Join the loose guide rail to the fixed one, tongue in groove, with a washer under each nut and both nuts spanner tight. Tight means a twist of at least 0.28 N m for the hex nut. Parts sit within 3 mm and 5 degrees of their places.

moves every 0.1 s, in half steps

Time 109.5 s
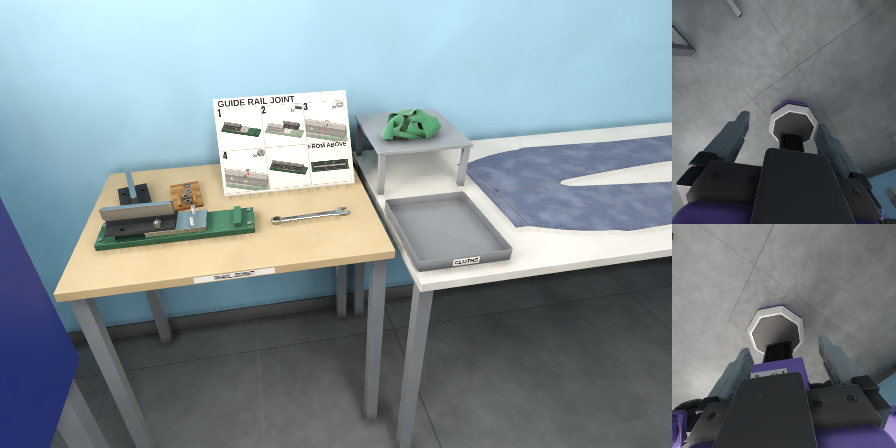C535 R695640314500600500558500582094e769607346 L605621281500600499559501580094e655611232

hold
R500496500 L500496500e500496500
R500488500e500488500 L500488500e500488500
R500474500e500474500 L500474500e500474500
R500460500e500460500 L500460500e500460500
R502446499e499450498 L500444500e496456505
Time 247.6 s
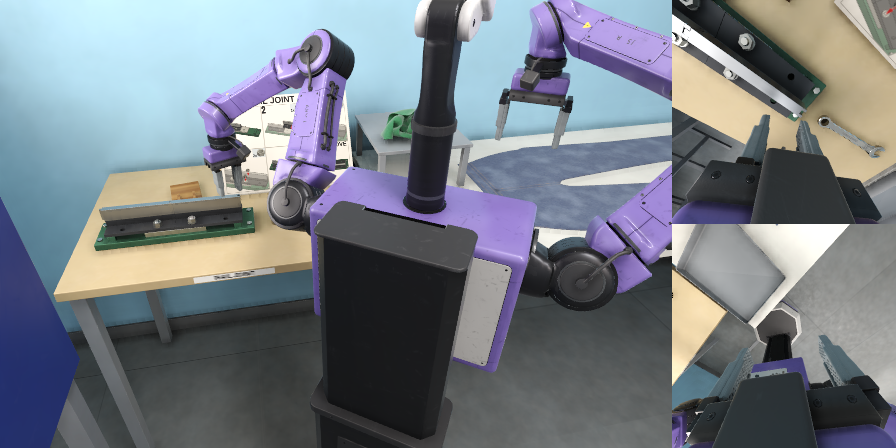C535 R593597458500600500590500457094e638564391 L431656517499600500579501561040e494562482

L613518528499422498500e588524489
L614524530499424498500e585526486
L616530531499424498500e574524483
L616534531501426497500e554510475
L616534531501426497500e533496468
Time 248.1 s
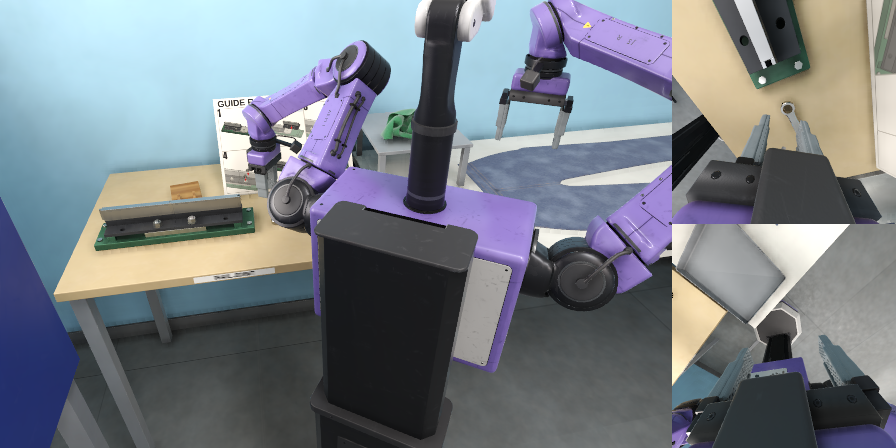C535 R593597458500600500590500457094e637564391 L456662524499600499534501594040e512567478

L616534529501426497500e516486465
L614536525502430499500e506486472
L608544523502436499500e498488483
L599554522502446499500e491492500
L581564517501460497500e481498516
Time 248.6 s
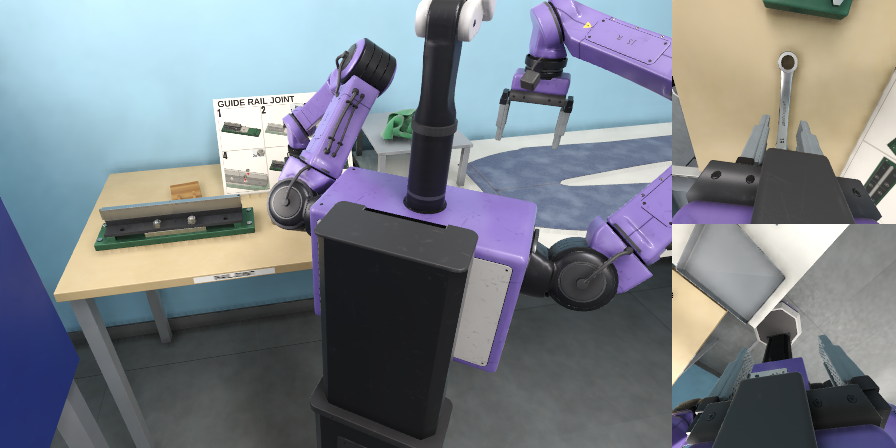C535 R593597458500600500590500457094e638564391 L477670530499600499490501599040e514565473

L560560512501474497500e478502523
L535542507501486497500e482502518
Le489500510
hold
L502500499500500500500
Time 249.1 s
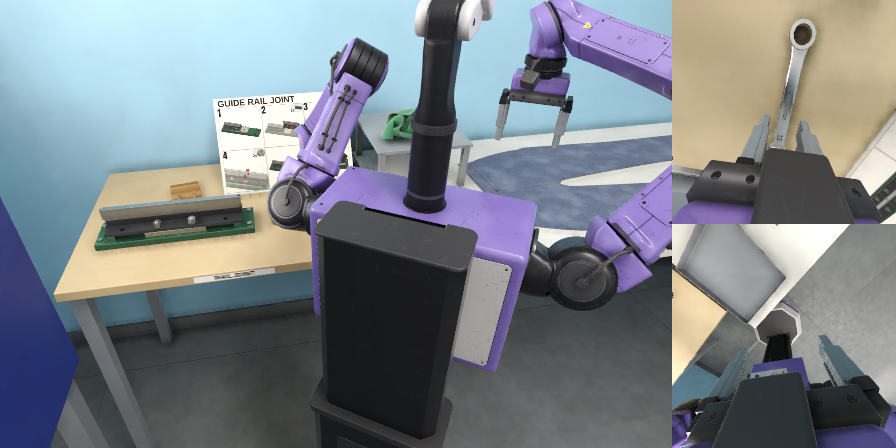C535 R593597458500600500590500457094e638564391 L485678531500600499478501597040e511565476

hold
hold
L499516503
L498530505
L497542504
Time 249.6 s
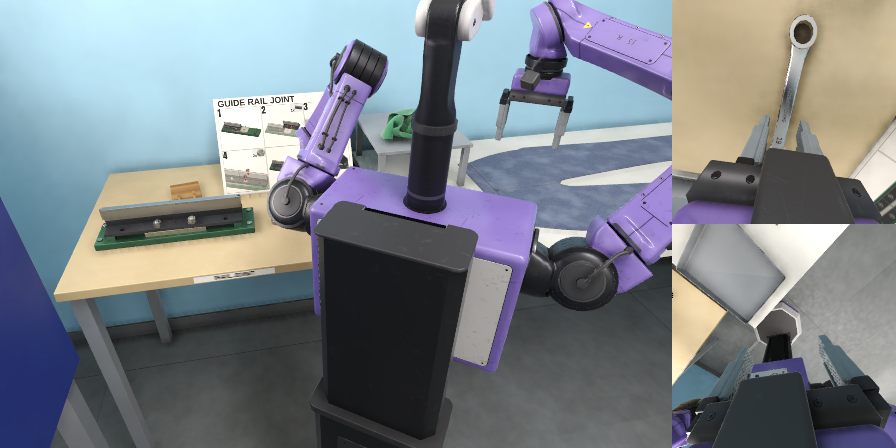C535 R593597458500600500590500457094e638564391 L485681532500600499478501597040e511566478

L499542503
L500534500
L500524500
hold
hold
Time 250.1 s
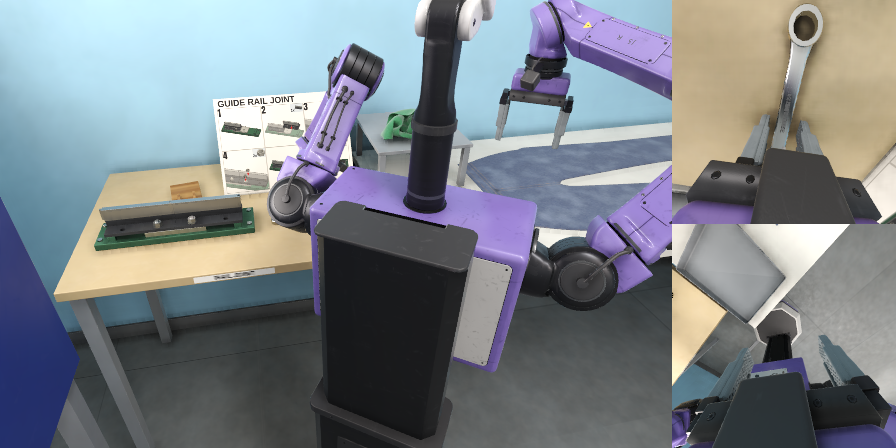C535 R593597458500600500590500457094e638564391 L485686532500600499478501597040e510569482

hold
hold
L500502500500500500460
hold
L501502502500500500509
L500502500
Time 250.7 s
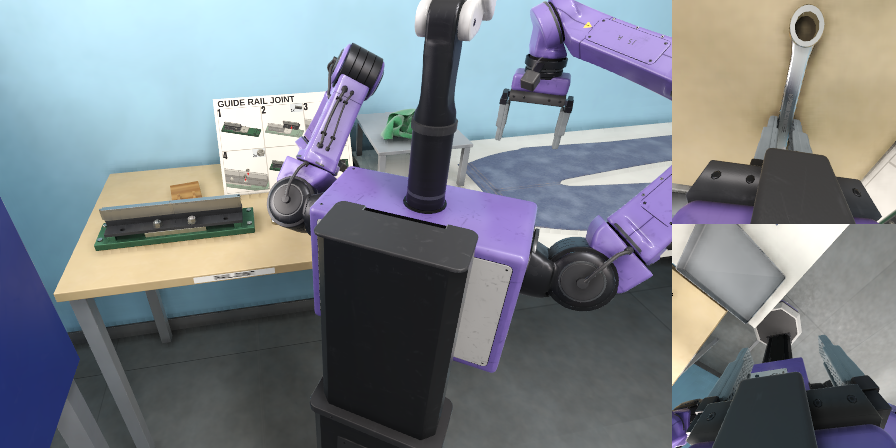C535 R593597458500600500590500457094e638564391 L485686532500600500478500597020e510569482

hold
hold
hold
L500500500500500500471
hold
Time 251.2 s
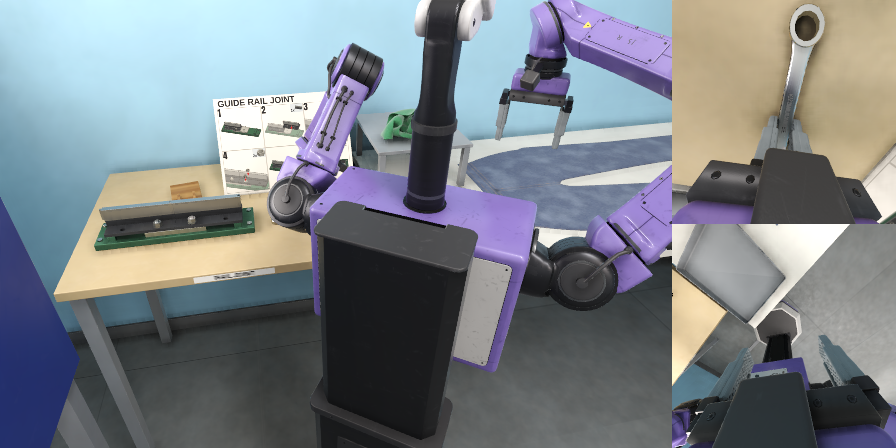C535 R593597458500600500590500457094e638564391 L485686532500600499478501597020e510569482

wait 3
L496496502
L495490503
L495480503
L498470501
L502466499
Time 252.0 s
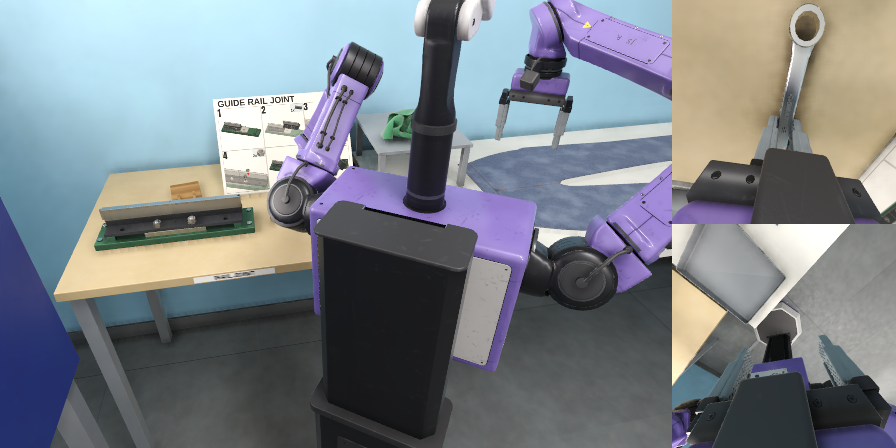C535 R593597458500600500590500457094e638564391 L484685533500600499478501598020e510568481

L503464501
L501474502
hold
hold
hold
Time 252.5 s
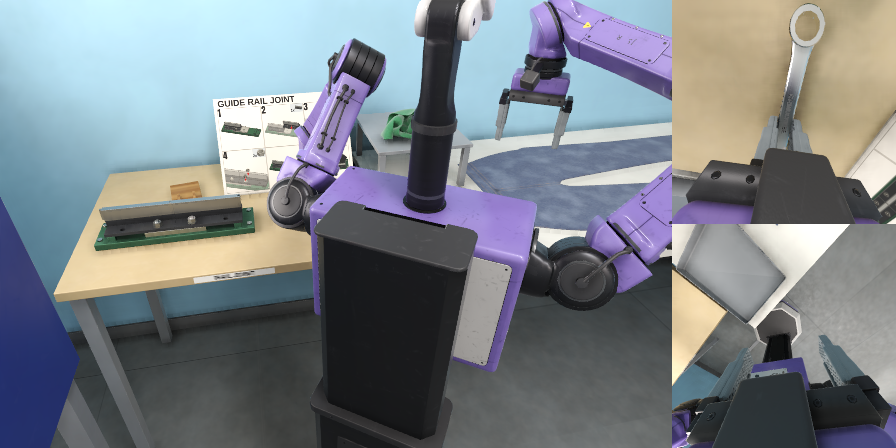C535 R593597458500600500590500457094e638564391 L484679533500600499478501597020e510566478

L486476503500518500500
L467450506500538500500
L448418508500562500500
L436402510500574500500
L429402511500584500500
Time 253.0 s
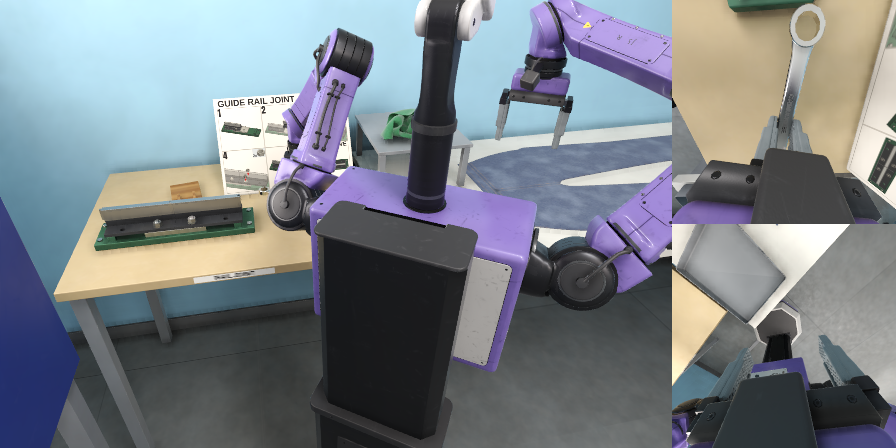C535 R593597458500600500590500457094e638564391 L475666534500600500514500599020e504560474

L429412514500588500500e438466475
L427434515501590502500
L427456515501592502500
L428476512500592500500
L426486513500590500500
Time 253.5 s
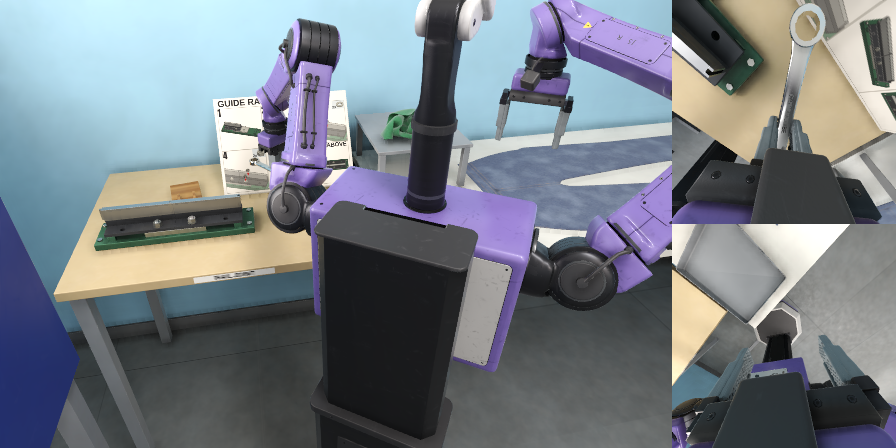C535 R593597458500600500590500457094e638564391 L461654536500600500569500572020e488555471

L427492515500590500500
L427494515501590502500e437506512
L428494517501592502500e453510517
L428496517501592502500e463514521
L429498516501592502500e463516521
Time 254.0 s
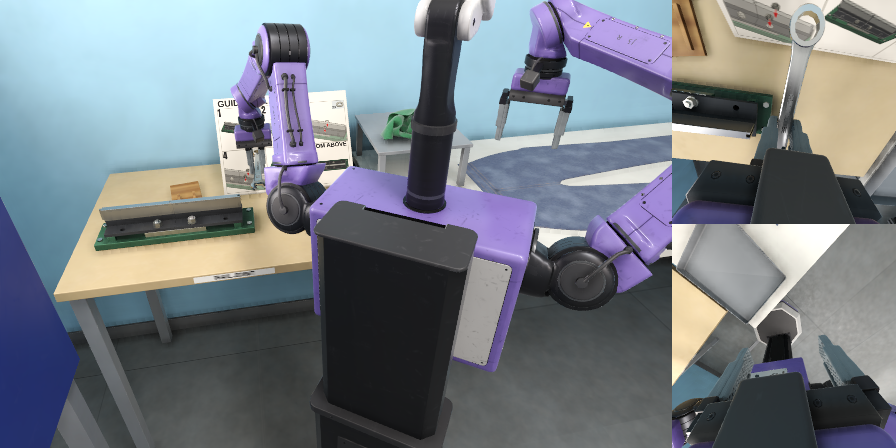C535 R593597458500600500590500457094e638564391 L445653539500600500599500512020e474556474

L429498514500590500500e463516521
L427498515500590500500e461518520
L425498516500592500500e461520520
L424508514501592502500e454524519
L428522512501588502500e455528523
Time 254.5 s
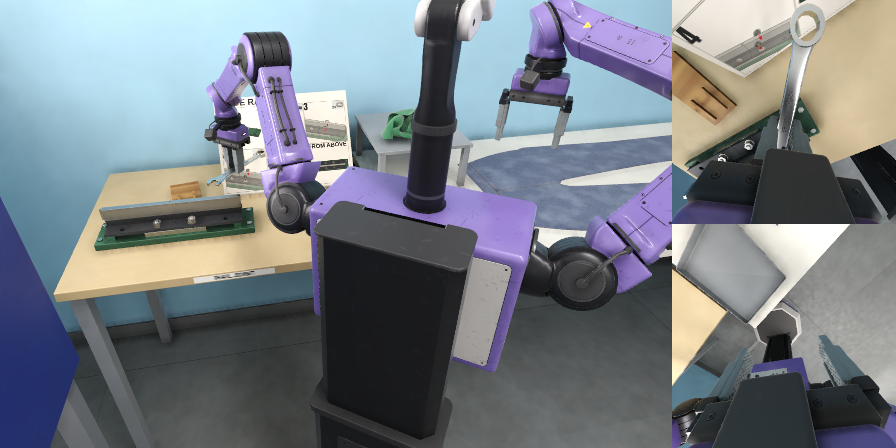C535 R593597458500600500590500457094e638564391 L427654543500600500580500440020e465560479

L441556508501570502500e455534530
L458588506503550501500e457540535
L477600503500528500500
L491590500
L499558498
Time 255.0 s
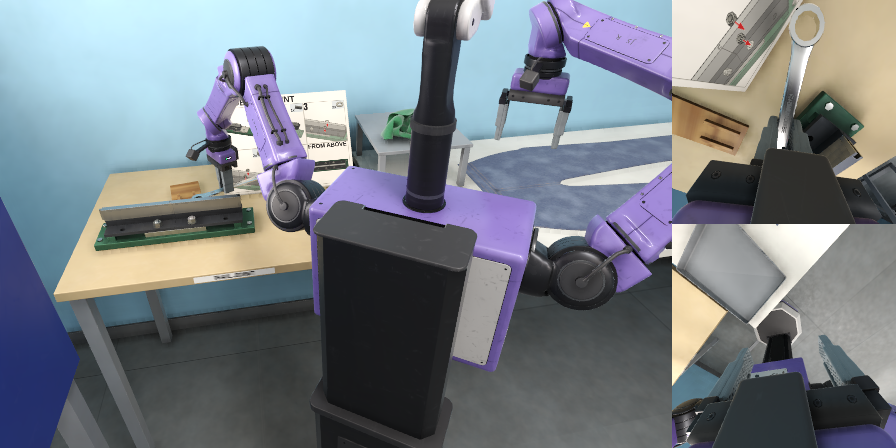C535 R593597458500600500590500457094e638564391 L419672544500600499559499419020e456568485

hold
L504506498503500501500
hold
hold
hold
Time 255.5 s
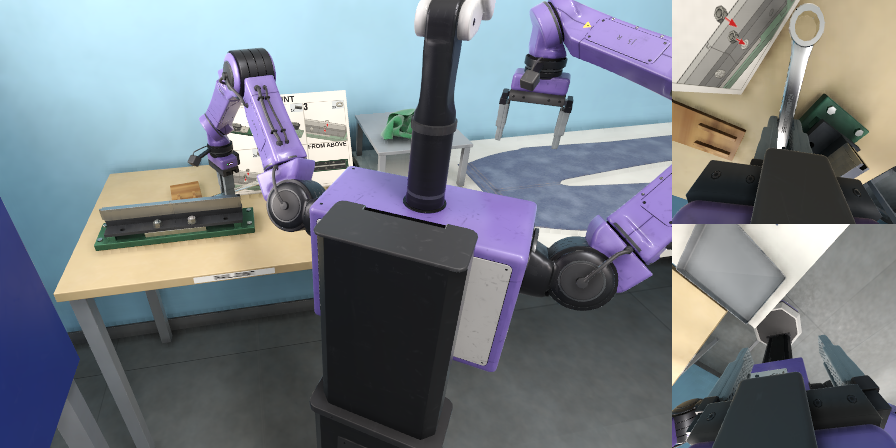C535 R593597458500600500590500457094e638564391 L419674544500600500559500419020e456569486

L496500505502496499500
L492502506502492499500
L490502503502492499500
L491502496
L491500487
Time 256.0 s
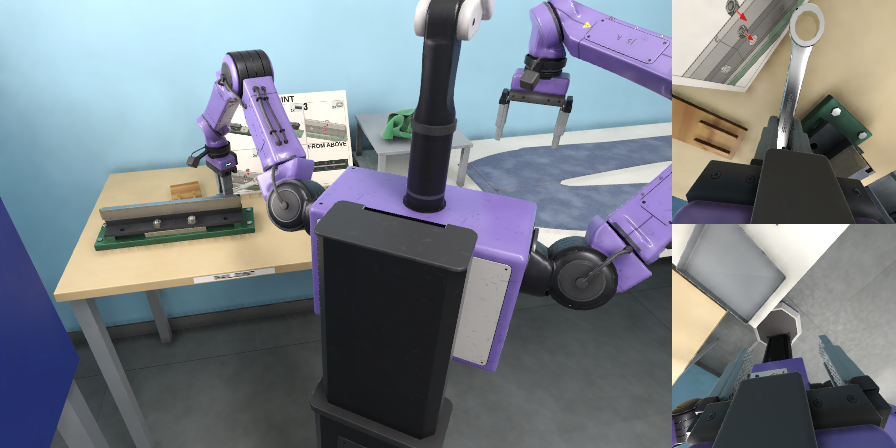C535 R593597458500600500590500457094e638564391 L418674544500600501562501422020e455570487

L491498482
L491498478500504500500
L494498479500504500500
L494498479498506501500
L495498480498506501500
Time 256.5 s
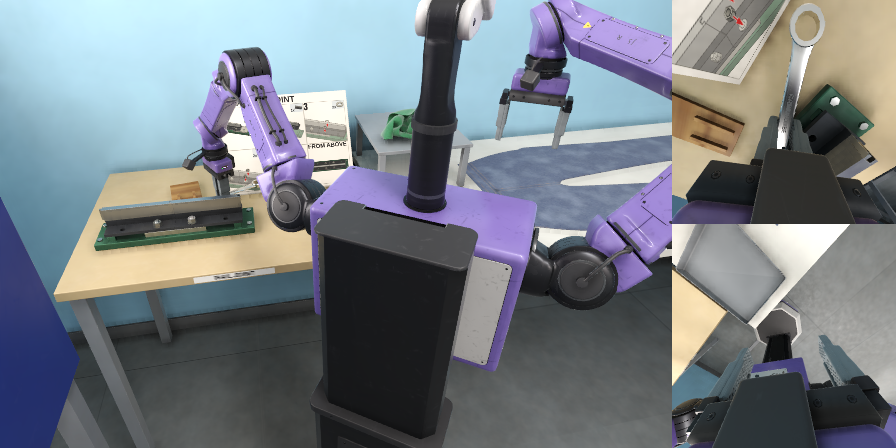C535 R593597458500600500590500457094e638564391 L416674540500600502559501419020e454569484

L501496488500508500500
L504498491500508500500
hold
hold
hold
hold
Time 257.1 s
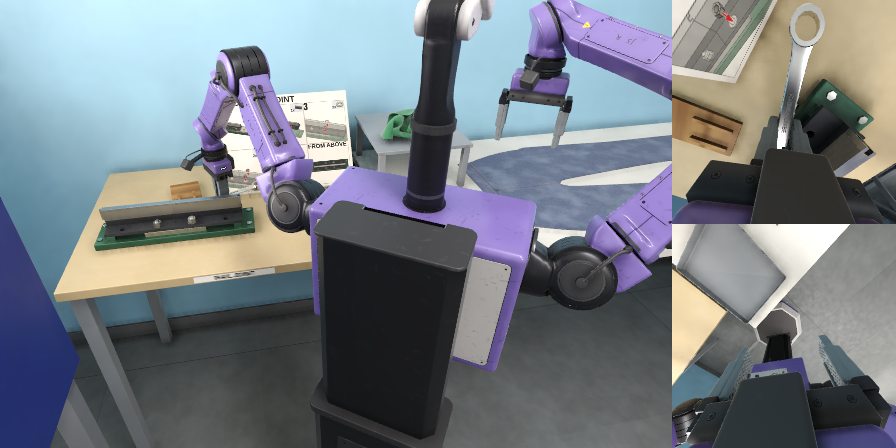C535 R593597458500600500590500457094e638564391 L416674539500600501556501417020e453568483

L504498495500506500500
L507498492500514500500
L509498487500520500500
L511498486500522500500
L512498483500524500500e502490490
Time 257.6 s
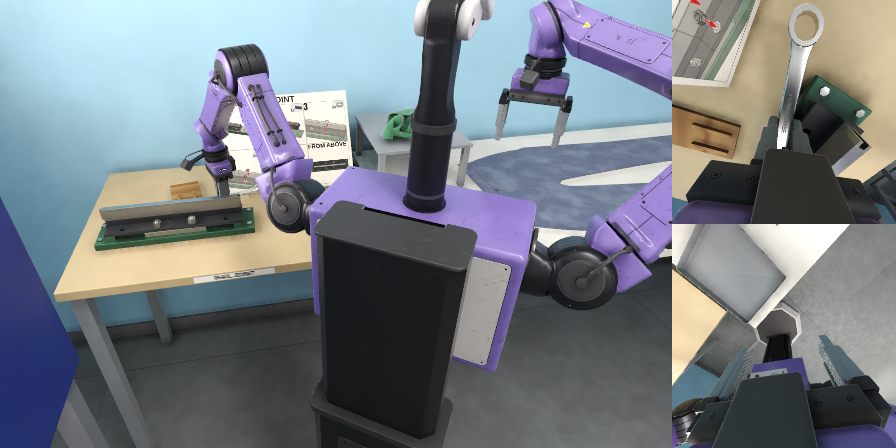C535 R593597458500600500590500457094e638564391 L418674537500600502547501411020e453567482

L512498485500524500500e507492492
L512498485499522498500e511492495
L510498488499520498500e510494497
L509498491
L506498495
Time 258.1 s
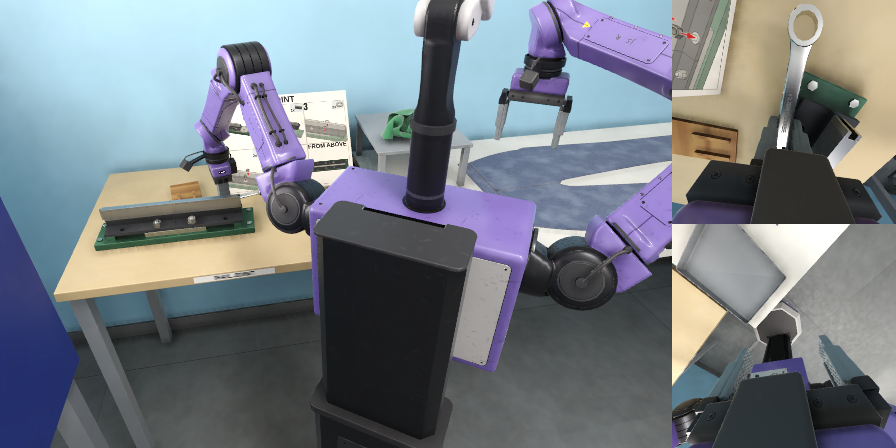C535 R593597458500600500590500457094e638564391 L419674535501600502536501407020e455565481

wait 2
L502498504500498500500
L502498508500492500500
L506498512500490500500
L512498514
L517500516
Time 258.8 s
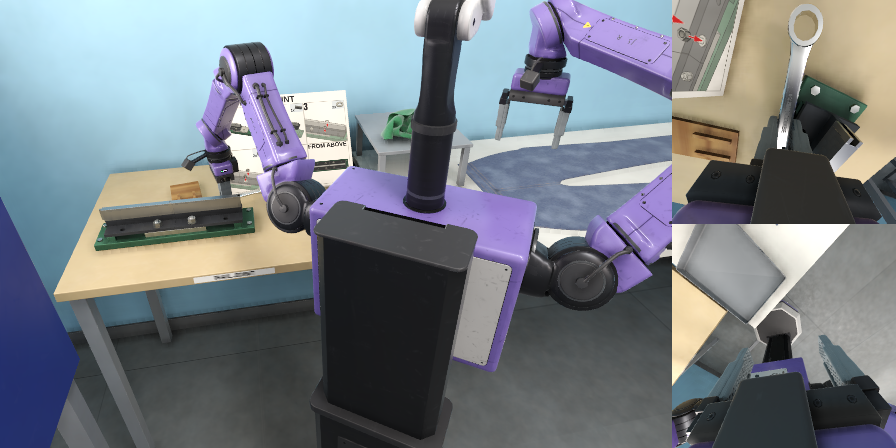C535 R593597458500600500590500457094e638564391 L420674537501600502539501408020e456566482

L523498520
L522490518
L515480512
L507456505
L502430499500498500500
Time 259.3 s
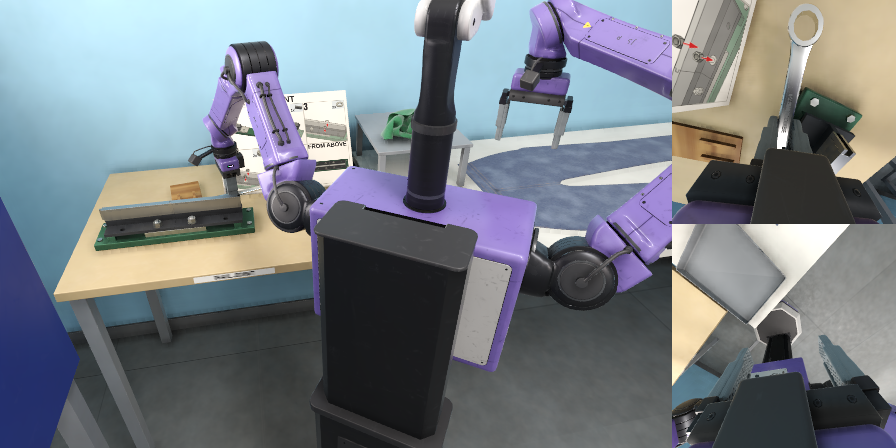C535 R593597458500600500590500457094e638564391 L423672540501600502539501408020e458565482

L498404492500486500500e542466472
L494394483500468500500e563466479
L489414474499442498500e571476491
L484446463499422498500e559486497
L478476457499410498500
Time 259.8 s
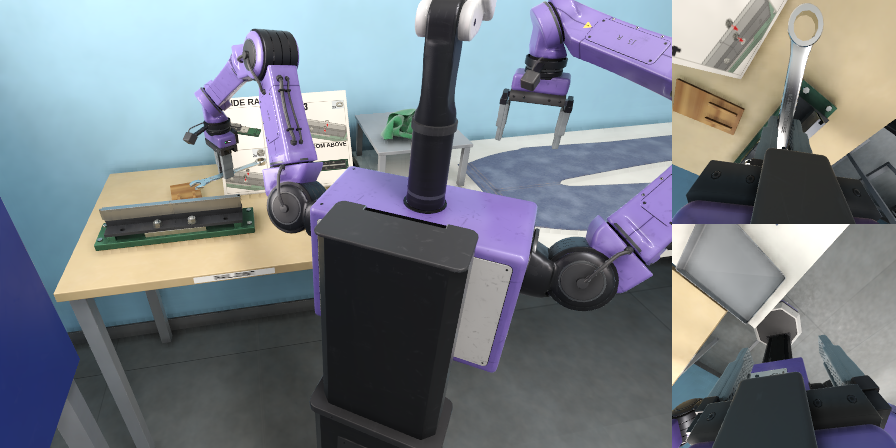C535 R593597458500600500590500457094e638564391 L422654537501600502559501419020e469559478

L474492453500404500500
L473498451500404500500
L475498450500404500500
L475498450500404500500e526504511
L473498451498404501500
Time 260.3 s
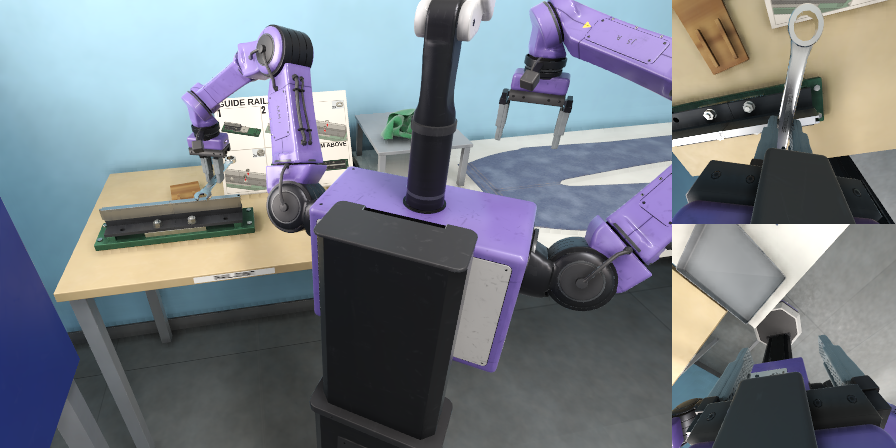C535 R593597458500600500590500457094e638564391 L417652525499600502599501485020e475558478

L472500449497404499500
L473500451499404498500
L475500450500406500500
L476498449500406500500e516510514
L477500451500406500500
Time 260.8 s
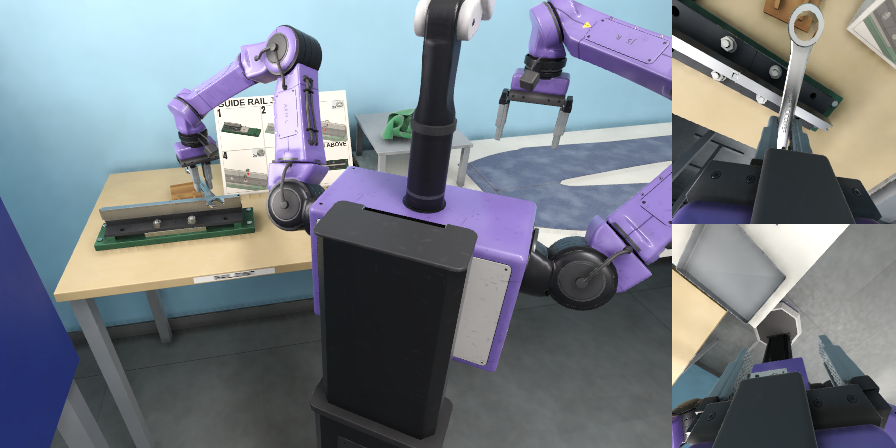C535 R593597458500600500590500457094e638564391 L412653515499600501584501554020e479560481

L478500453500404500500
L479502455500404500500
L481500454498404501500
L480498452500404500500
L478496453500404500500
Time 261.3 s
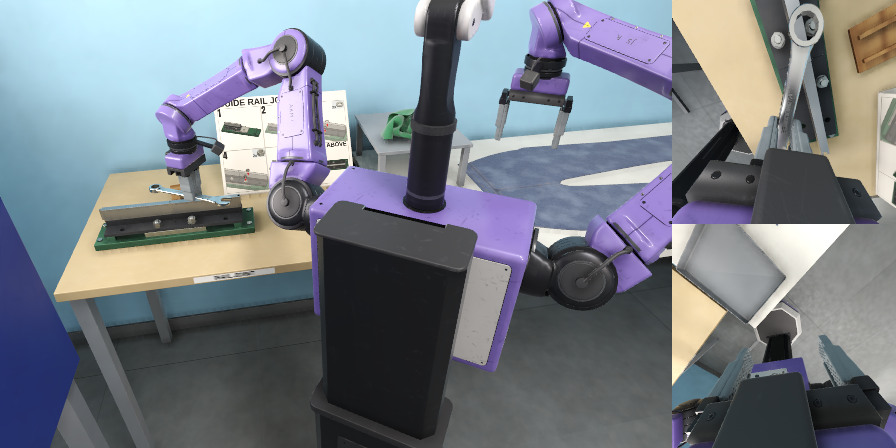C535 R593597458500600500590500457094e638564391 L408653506498600500534501594020e481562484

L478496453500404500500
L478496453500404500500
L478496453498404501500
L478498453500404500500
L477500451498404501500e491516518
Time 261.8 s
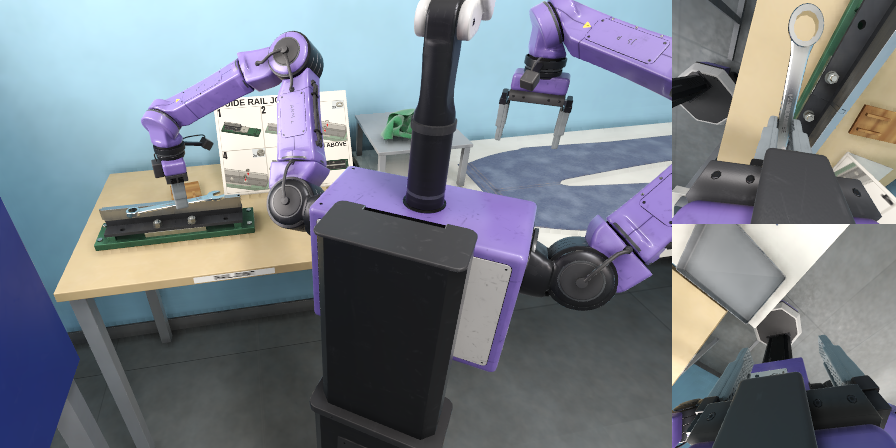C535 R593597458500600500590500457094e638564391 L403652495499600499456501590020e479564487

L478502448501404502500e488518520
L478510448499404503500e483520520
L478524448501408502500e474522520
L484556459500424500500e465528524
L489586470500444500500e458534528
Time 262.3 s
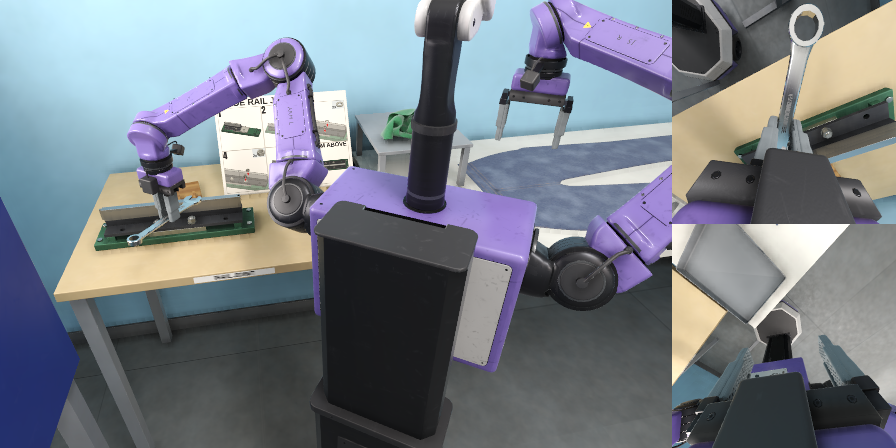C535 R593597458500600500590500457094e638564391 L398655486499600498411500545020e475568491

L495598485500468500500
L499590494
L502560499
hold
hold
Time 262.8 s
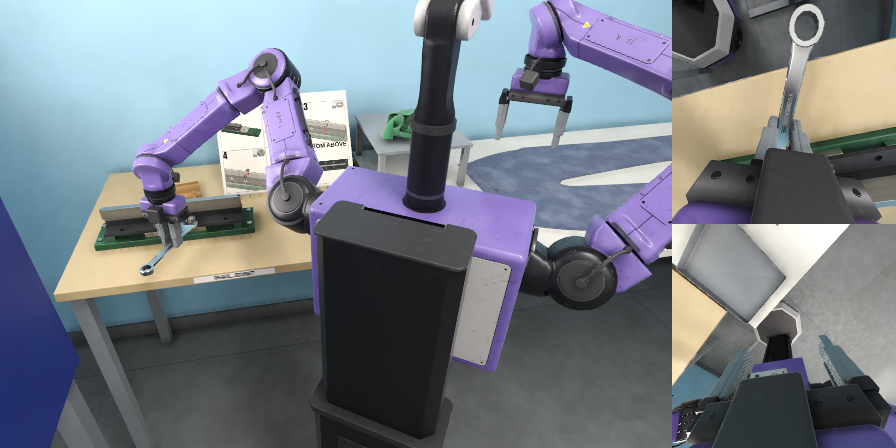C535 R593597458500600500590500457094e638564391 L397673483500600498404500527020e468574494

L503498501500500500500
hold
hold
L499502503500494500500
L501504506502492499500
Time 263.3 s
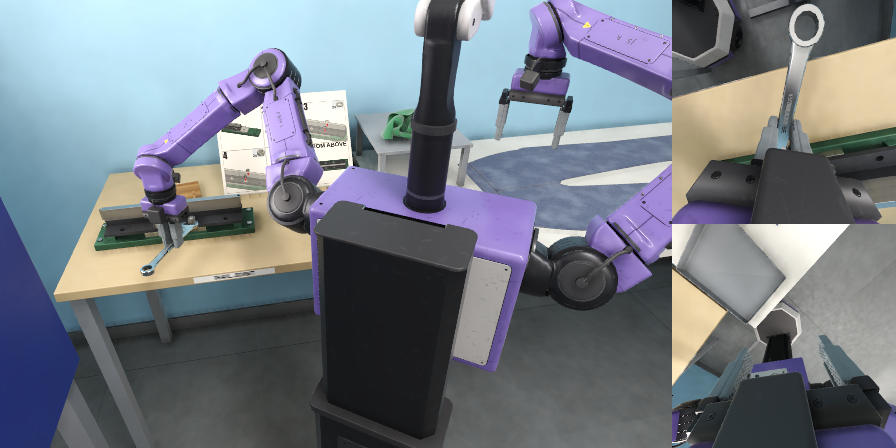C535 R593597458500600500590500457094e638564391 L397673483500600498404500526020e468574494

L501506511502492499500
L500504513
L500500518
L499498521
L497498524500502500500
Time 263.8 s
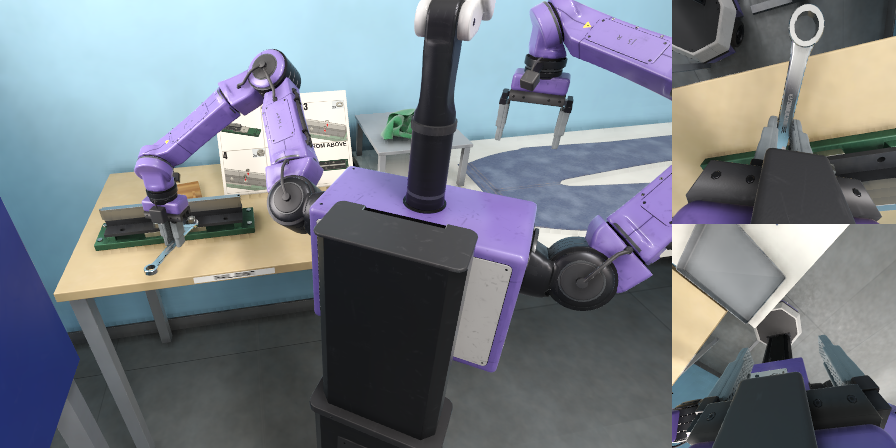C535 R593597458500600500590500457094e638564391 L397674486501600498403501524020e467574495

L492498524500504500500
L491500527503506501500
L489502528503506501500
R501502506 L490502530505506502500
L493502530505506502500
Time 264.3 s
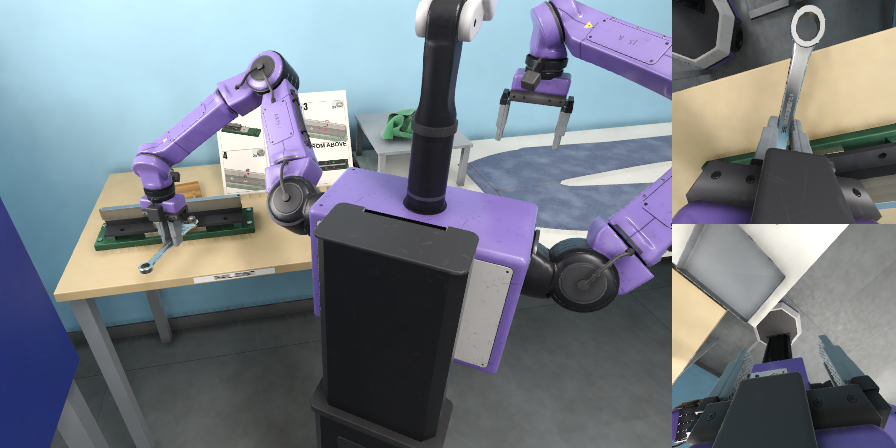C535 R593596457500600500590500457094e638564391 L396674486501600496404502529020e466575495

L495500530505504502500
hold
L499500530
hold
hold
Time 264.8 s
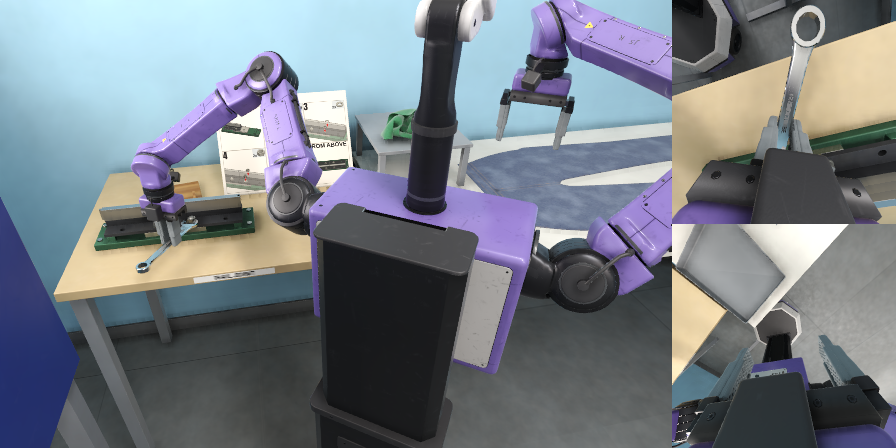C535 R593596456500600500590500457094e638564391 L395674486501600496405502532020e466575496

L504498516507494501500
L506496504507490501500e503494496
L505496493
R502502508 L503496485
hold
